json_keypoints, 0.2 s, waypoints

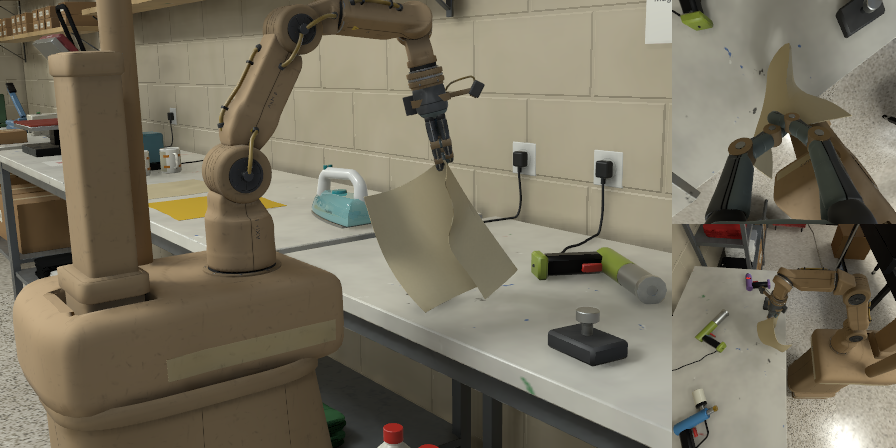R 411 -61 265, 16 -13 -98, -60 -80 1, 0, tips 0 1 119, 10 -9 118, -10 11 124. Camera -464 -1129 445, 51 83 -20, 85 -53 -4
{"arm": {"points": [391.3, -45.2, 381.9, 416.9, -53.0, 264.5, 404.9, -69.0, 264.7], "thumb": [0.0, 0.9, 119.0], "index": [9.7, -8.8, 117.7], "middle": [-9.7, 10.7, 124.5]}}

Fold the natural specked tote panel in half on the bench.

{"arm": {"points": [407.3, -23.7, 360.6, 434.3, -31.4, 243.5, 422.3, -47.4, 243.5], "thumb": [0.0, 22.2, 102.6], "index": [9.7, -18.5, 110.7], "middle": [-9.7, -17.4, 108.6]}}
